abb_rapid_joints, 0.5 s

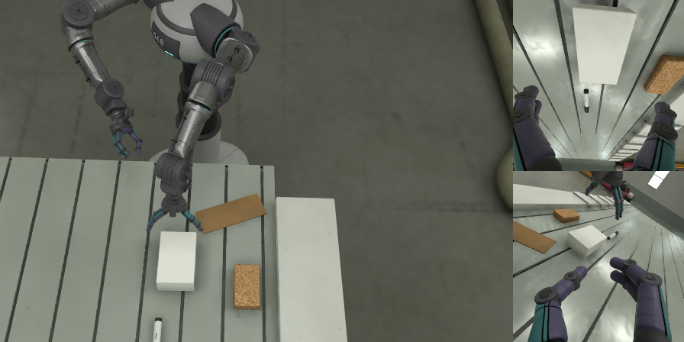R joints 93 5 68 86 -20 10 -3, 380 174 166, 33 90 -29, 86 -16 49, 22, tips 0 -17 96, 8 16 96, -8 16 96. L joints 126 24 -10 59 -16 -46 -62, 445 409 162, 24 24 -94, -70 71 0, 83, tips 0 60 90, 8 -59 91, -8 -59 91. Torso joints 288. Camera 880 985 1447, -44 -36 -82, -70 71 7
T_ROB_R: MoveAbsJ [93.3,4.6,68.0,85.9,-19.6,10.4,-2.7], vmax, fine, tool0;
T_ROB_R: g_MoveTo 22.0;
T_ROB_R: Set_thumb [0.0,-17.0,96.0];
T_ROB_R: Set_index [7.6,16.3,96.4];
T_ROB_R: Set_middle [-7.6,16.3,96.4];
T_ROB_L: MoveAbsJ [126.2,23.7,-10.2,59.1,-16.1,-45.8,-62.2], vmax, fine, tool0;
T_ROB_L: g_MoveTo 83.2;
T_ROB_L: Set_thumb [0.0,59.8,90.2];
T_ROB_L: Set_index [7.6,-58.6,90.6];
T_ROB_L: Set_middle [-7.6,-58.7,90.6];
Set_torso [288.4];

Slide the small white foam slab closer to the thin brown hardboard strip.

T_ROB_R: MoveAbsJ [93.8,4.6,68.0,86.0,-18.9,10.2,-3.0], vmax, fine, tool0;
T_ROB_R: g_MoveTo 22.4;
T_ROB_R: Set_thumb [0.0,-17.2,96.0];
T_ROB_R: Set_index [7.6,16.5,96.2];
T_ROB_R: Set_middle [-7.6,16.5,96.2];
T_ROB_L: MoveAbsJ [126.3,23.5,-10.5,58.9,-15.6,-46.2,-62.5], vmax, fine, tool0;
T_ROB_L: Set_thumb [0.0,59.4,89.7];
T_ROB_L: Set_index [7.6,-58.4,90.8];
T_ROB_L: Set_middle [-7.6,-58.4,90.8];
Set_torso [240.5];
